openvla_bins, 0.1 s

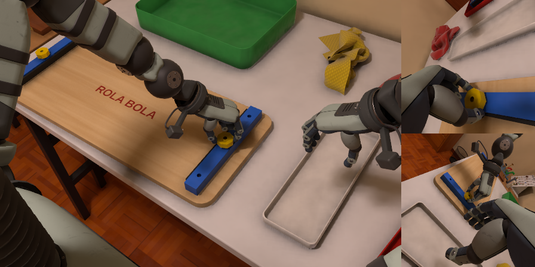R 212 32 700, 8 66 75, -80 -40 44, 53, tips 12 6 104, 18 72 105, 3 72 105, -10 72 102. L 51 11 875, 11 65 75, -99 17 -1, 18, tips 9 -19 104, 14 -60 106, 5 -38 58, -9 -35 52. Base. Camera 1485, -8 -66 -75

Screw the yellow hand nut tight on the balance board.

128 128 128 128 128 128 167 128 128 128 128 128 128 128 128 128 128 128 128 128 128 128 128 128 128 5 127 127 128 129 129 128 128 128 128 128 128 128 128 128 128
